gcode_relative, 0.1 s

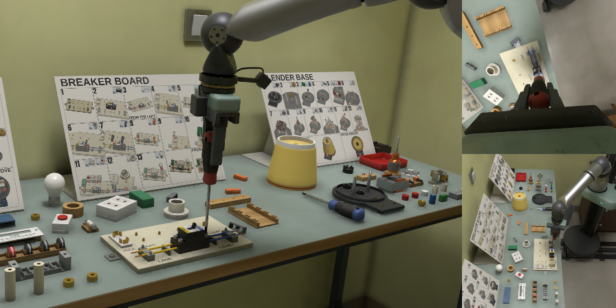R 689 59 198, 0 0 -100, -47 88 0, 33. Camera 601 1122 500, 5 -96 -27, -99 -7 9

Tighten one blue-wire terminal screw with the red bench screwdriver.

G91 G1 X-0.3 Y-0.2 Z0.0 A0.0 B0.0 C0.9 S0.3
